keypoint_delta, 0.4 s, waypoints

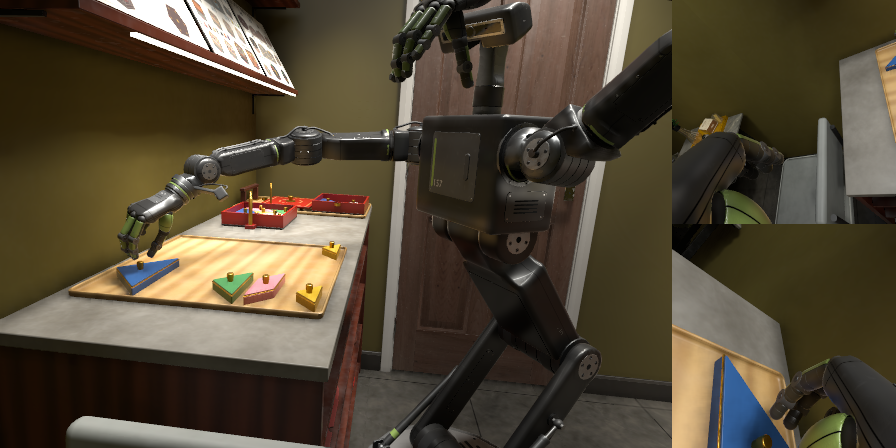R -401 271 875, -28 96 -5, -54 -20 -82, 26, tips 15 26 124, 24 67 125, 6 67 125, -10 40 66, -21 39 59. L 135 -80 631, 0 100 0, 93 0 38, 96, tips 15 12 123, 21 -106 124, 4 -106 125, -13 -107 122, -28 -104 102. Base. Camera 1196, 1 22 98, 100 -4 0

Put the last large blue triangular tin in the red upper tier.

R497516502496499495501500503t500500500i500500500m500500500r500500499l500500500 L500500500500500500500500500 B500500500
